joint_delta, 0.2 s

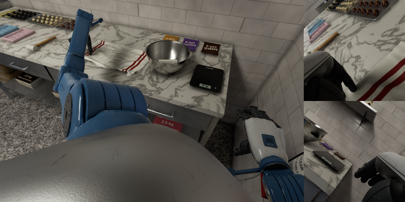R joints 30 14 -62 126 9 -56 26, 525 245 58, 33 46 -82, 47 67 57, 136, tips 21 -15 175, 30 149 177, 6 149 178, -18 150 173, -40 147 146. L joints -29 56 80 60 10 -84 51, 38 1182 21, 0 0 -100, 55 -84 0, 33, tips 22 -29 176, 22 -104 178, 9 -62 106, -14 -57 94, -31 -55 85. Torso joints 381. Camera 84 79 594, 26 62 -74, 92 -38 0

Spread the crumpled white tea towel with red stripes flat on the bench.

R500500500501500499500500t500500500i500500500m500500500r500500500l500500500 L486459530560490465507501t500500500i499499501m499501500r500500500l500500499
